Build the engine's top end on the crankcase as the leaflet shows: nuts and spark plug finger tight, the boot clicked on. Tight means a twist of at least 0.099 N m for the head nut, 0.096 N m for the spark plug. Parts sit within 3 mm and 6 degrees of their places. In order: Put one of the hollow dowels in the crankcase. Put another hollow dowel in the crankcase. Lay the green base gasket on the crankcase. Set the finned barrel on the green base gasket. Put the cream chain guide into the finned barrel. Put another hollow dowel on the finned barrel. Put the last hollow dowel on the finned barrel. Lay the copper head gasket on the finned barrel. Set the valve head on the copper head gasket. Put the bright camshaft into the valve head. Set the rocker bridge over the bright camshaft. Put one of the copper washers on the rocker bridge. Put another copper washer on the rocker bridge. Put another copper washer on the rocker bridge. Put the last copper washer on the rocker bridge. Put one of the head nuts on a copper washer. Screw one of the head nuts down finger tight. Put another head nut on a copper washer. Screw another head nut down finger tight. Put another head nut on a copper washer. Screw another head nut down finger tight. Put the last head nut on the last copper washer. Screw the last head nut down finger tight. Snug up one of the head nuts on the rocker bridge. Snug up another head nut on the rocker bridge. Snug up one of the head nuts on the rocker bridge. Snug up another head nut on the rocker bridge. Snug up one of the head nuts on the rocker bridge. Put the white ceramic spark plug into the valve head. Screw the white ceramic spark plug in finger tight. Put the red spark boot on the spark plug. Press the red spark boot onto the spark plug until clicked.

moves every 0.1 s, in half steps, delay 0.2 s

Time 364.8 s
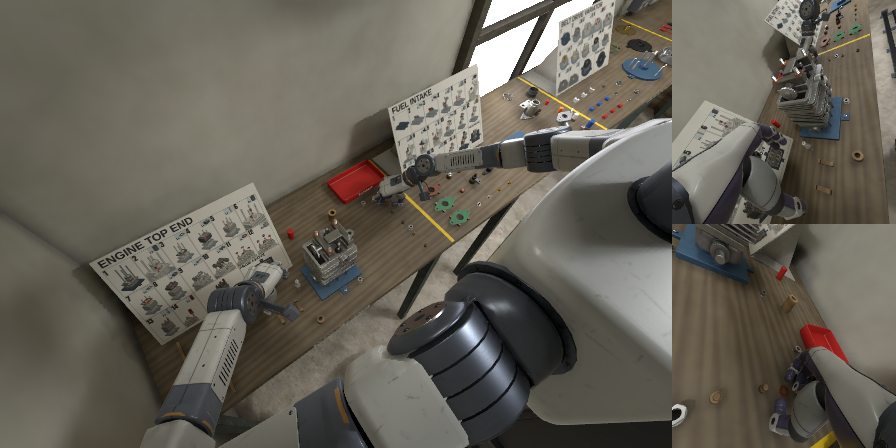C558 R539741419500600500400500505014t517526607i517567607m506544574r490540566l479539559e619642387 L456697321500600500478500403082t515502624i524405625m506405625r490460566l479461559e448612225

R500502500
Rt500500499
hold
R500502503
Ri500501501
Rt500500501
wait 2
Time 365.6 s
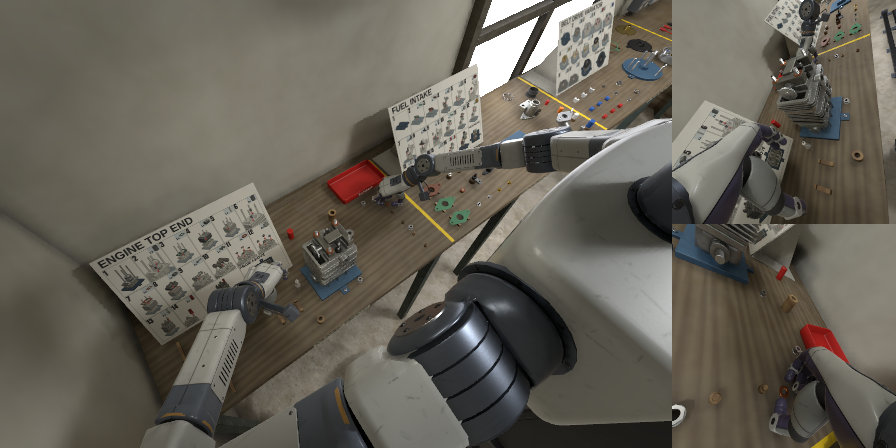C558 R539741419500600500400500505014t517526606i517567607m506544574r490540566l479539559e618642387 L456697321500600500478500403082t515502624i524405625m506405625r490460566l479461559e448612225

R501502501t500505500i500496501
hold
Ri500495500
Rt500502500i500495500
Ri501495500
Rt500498500i501495500
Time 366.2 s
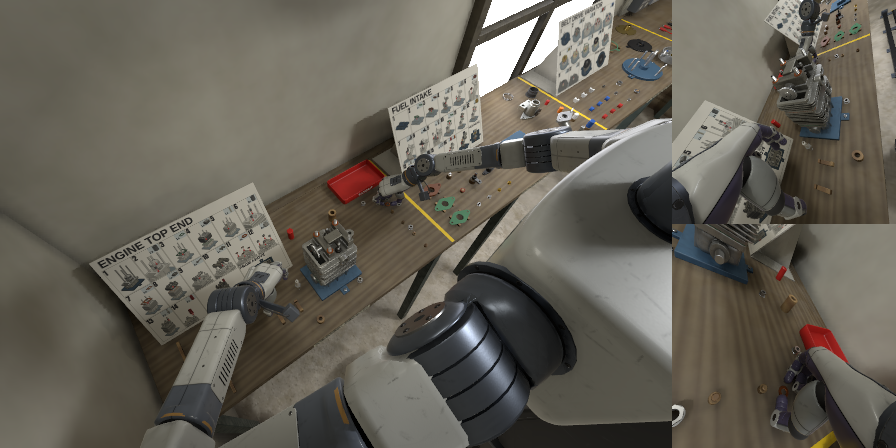C558 R539741419499600500400499505009t517530607i518564608m506544574r490540566l479539559e618642387 L456697321500600500478500403082t515502624i524405625m506405625r490460566l479461559e448612225

Rt500496500i501495500
Rt500500499i500499500
R500500500t500504499i500498499m500500498r500500498l500500499
Rt500506499m500500497r500500497l501500497
